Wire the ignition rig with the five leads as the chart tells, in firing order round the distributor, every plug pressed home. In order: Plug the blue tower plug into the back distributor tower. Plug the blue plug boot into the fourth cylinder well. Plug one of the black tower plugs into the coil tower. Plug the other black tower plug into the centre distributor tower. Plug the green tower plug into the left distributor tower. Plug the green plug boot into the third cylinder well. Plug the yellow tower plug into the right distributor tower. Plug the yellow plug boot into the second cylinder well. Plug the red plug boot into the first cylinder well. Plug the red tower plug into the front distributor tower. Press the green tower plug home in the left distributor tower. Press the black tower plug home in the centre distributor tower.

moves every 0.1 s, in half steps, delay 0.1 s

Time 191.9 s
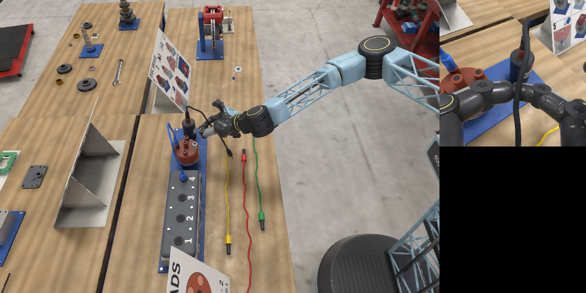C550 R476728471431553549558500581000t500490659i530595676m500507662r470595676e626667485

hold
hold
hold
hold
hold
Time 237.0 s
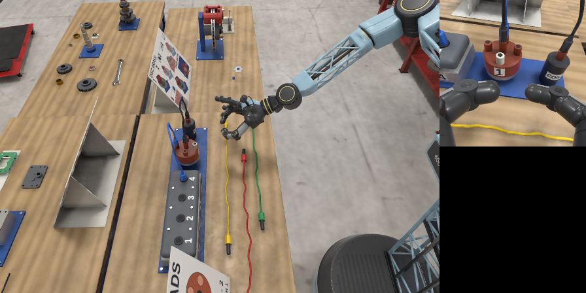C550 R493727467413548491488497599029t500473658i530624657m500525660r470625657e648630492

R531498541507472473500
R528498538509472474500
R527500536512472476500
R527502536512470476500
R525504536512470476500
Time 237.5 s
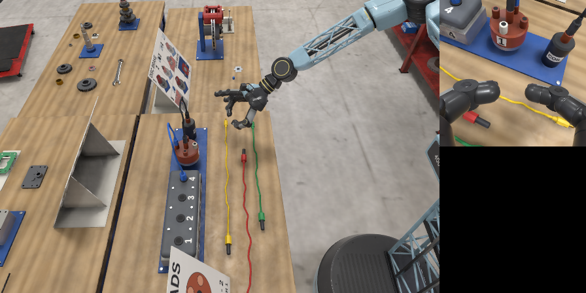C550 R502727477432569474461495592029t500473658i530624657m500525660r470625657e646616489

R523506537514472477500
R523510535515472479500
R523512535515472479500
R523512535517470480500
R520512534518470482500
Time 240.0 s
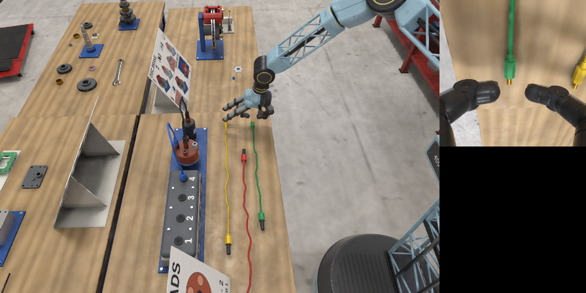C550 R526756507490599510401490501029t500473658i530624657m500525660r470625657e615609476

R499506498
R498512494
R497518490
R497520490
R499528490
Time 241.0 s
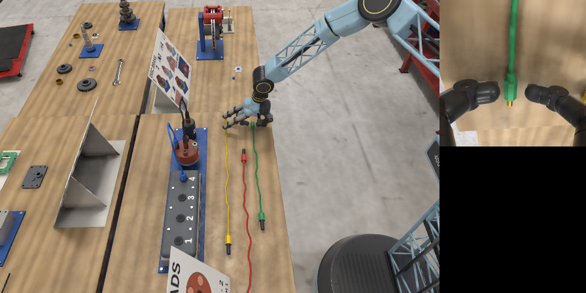C550 R526767504490599510401490500029t500473658i530624657m500525660r470625657e611616476

hold
hold
hold
Rt500504500m500497500
Rt500505500m500495500
Rt500505500m500495500
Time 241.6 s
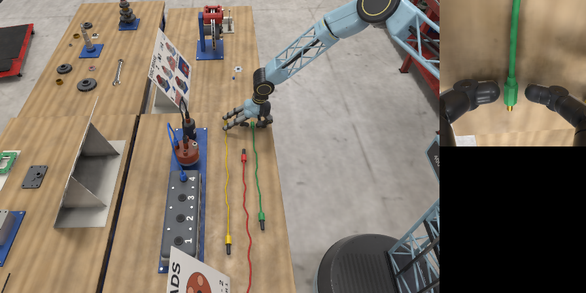C550 R526768505489599510401489500028t500473658i530624657m500524660r470625657e611616476

Rt500504500m500495500
Rt500503500m500495500
Rt500503500m500495500
Rt500503500m500495500
Rt500504500m500495500
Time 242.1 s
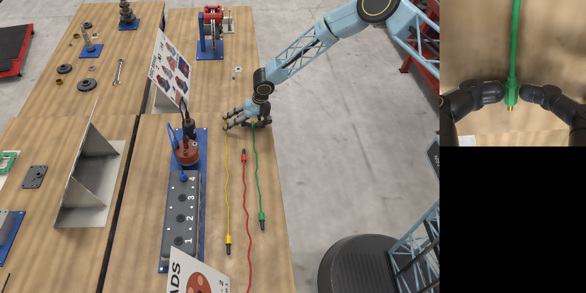C550 R526768505489599510401489500014t500479658i530624657m500516660r470625657e611616476

Rt500500499m500499499
Rt500501498i500497502m500497498r500497502
Rt500502498i500494505m500496497r500493506
Rt500503498i500493506m500495498r500493506
Rr500493506
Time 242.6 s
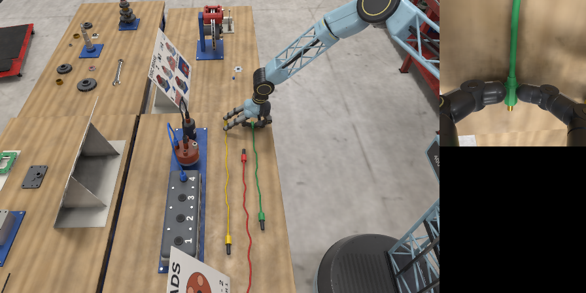C550 R526768505489599510401489500011t500480658i530621660m500514659r470621660e611616476

Ri500493505r500492506
Rt500503499i500492506m500495498r500493505
Rt500504499i500492505m500494498r500493505
Rt500504498i500492505m500493497r500492505
Rt500505498i500492505m500492497r500492505
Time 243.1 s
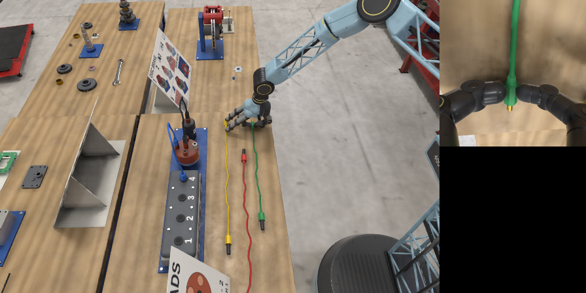C550 R526768505489599510401489500010t500481658i530610668m500514660r470611668e611616476

Ri500492505r500493504
Ri500492505r500493504
Ri500492504r500493504
R500498500
R499494498
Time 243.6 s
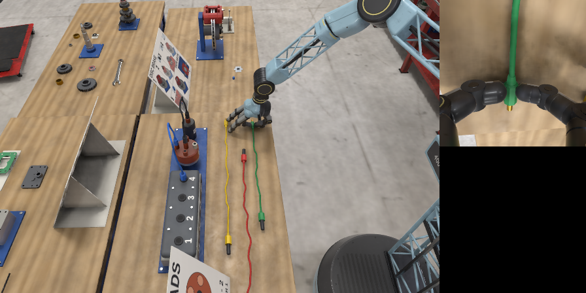C550 R526768505489599510401489500010t500481658i530598675m500513660r470605671e611616477

R501488496i500497501m500492496r500494503
R500484494
R498480494r500496502
R498476494
R500472494r500497501
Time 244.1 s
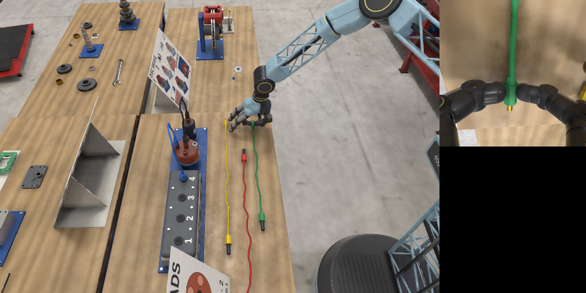C550 R526764504489599510401489500009t500481658i530595676m500513660r470598675e612613476

R500470494
R500470492
R500474492
R498476494
R499482496e506492500
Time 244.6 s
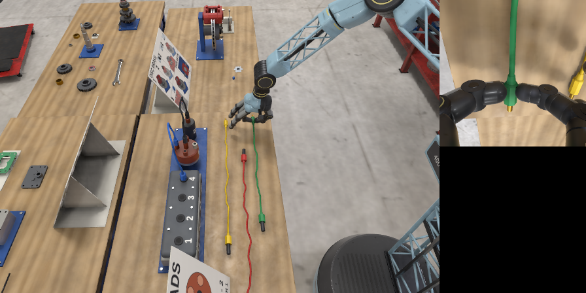C550 R526757502489599511401489500009t500481658i530595676m500513660r470595676e613607474

R499492496499500498500
hold
hold
hold
Rt500508496i500503499m500487492r500502499e508504506
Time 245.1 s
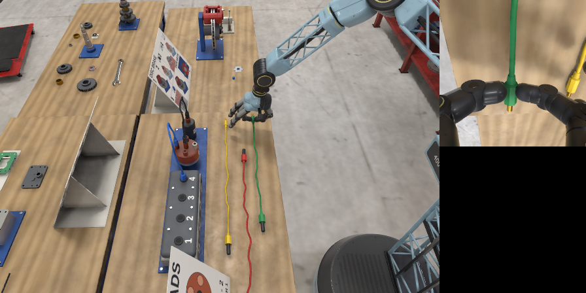C550 R525755501490599510401490500009t500481658i530595676m500513660r470595676e613606474

Rt500512493m500481487e517512514
Rt500513493i500501500m500480487r500501500e522518518
Rt500514493m500479487r500499500e525520520
R499494496497500503500i500498501r500498501
R497488488493500504500
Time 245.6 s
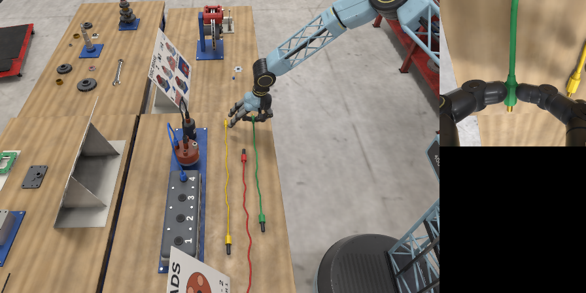C550 R525755501490599510401490500009t500482658i530596676m500513660r470596676e617609477

R494476481488500508500m500478486
R488466472483500511500
R486458467475502514500
R482452461471502515500
R480450460470504517500
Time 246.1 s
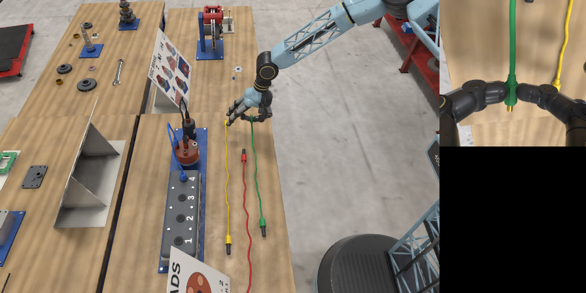C550 R523748494482598496402482503009t500482658i530596676m500513661r470595676e626610482

R477450457468504518500
R475452459468504518500
R474454462468506518500
R475458464468508518500
R473462466468508518500
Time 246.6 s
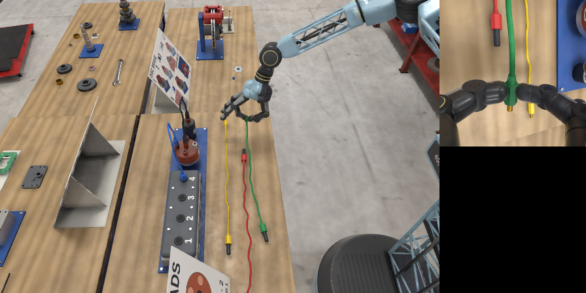C550 R516734482465589470406468515009t500482658i530596676m500513661r470595676e641619489

R474466468468510520500
R474468470470514519500
R476468469473518521500
R475468472475518520500e548552513
R477472473477520521500
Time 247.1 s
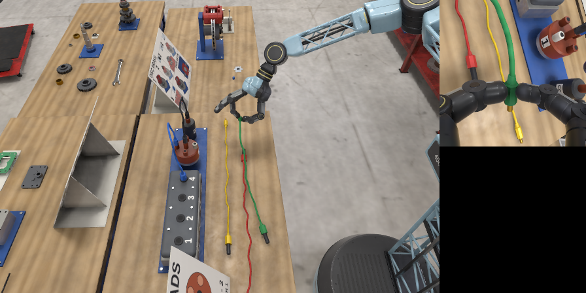C550 R509726475449574457414460533009t500482658i530596676m500513661r470595676e650628492

R478476475479522521500
R480478475481522520500
R479478473482522522500
R477480473483524522500
R477482473485526521500
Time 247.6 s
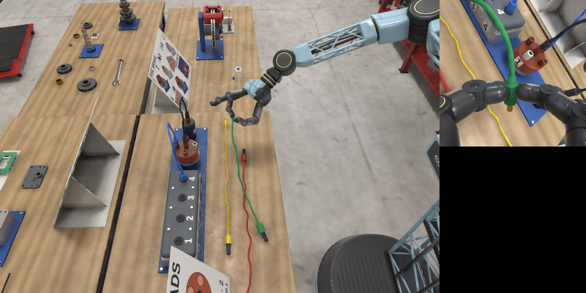C550 R502719468427554458432454557009t500482658i530596676m500513661r470595676e661641495

R476486474487526520500
R476490474490528522500
R473492473489528520500
R473494471491528519500
R472500469491530517500
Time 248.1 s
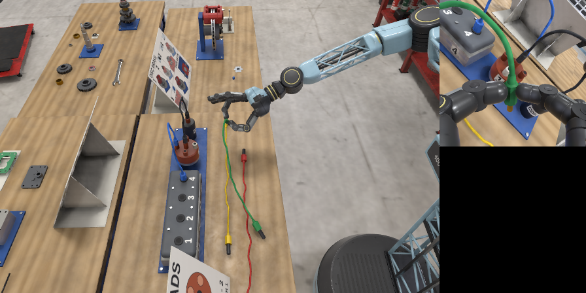C550 R496715462412539471454451574008t500482658i530595676m500513661r470595676e665647495

R471502467489530518500e472520498
R471502467488530516500e463520496
R473502466487530514500
R475504466485530513500
R475506466485530513500
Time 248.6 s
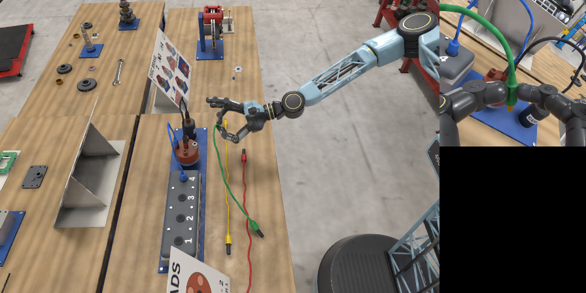C550 R489715455403524493482455587008t500482658i530595676m500513661r470595676e658652494

R473506466485530513500
R474506468485530513500
R473506471485530513500
R472504475485530513500
R468506476485528513500
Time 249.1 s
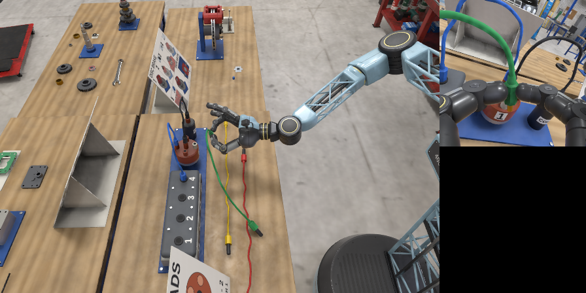C550 R482716448402514515510467594008t500482658i530595676m500513661r470595676e646666491

R467508481485528513500
R463508486486530515500
R460508491486530515500t500512493i500499500m500478484r500499500e431572458
R449516498483530513500e413538459
R439524506483528513500e396506458
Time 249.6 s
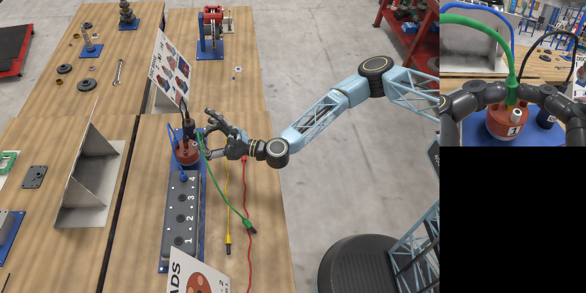C550 R472719445409507540539485591008t500482658i530594676m500513661r470594676e628686480

R434528511485526513500e394484458
R439532512488520510500e406484459
R451528512490516509500e427486465
R461520509492510507500e441482471
R475510505495506504500e459480483
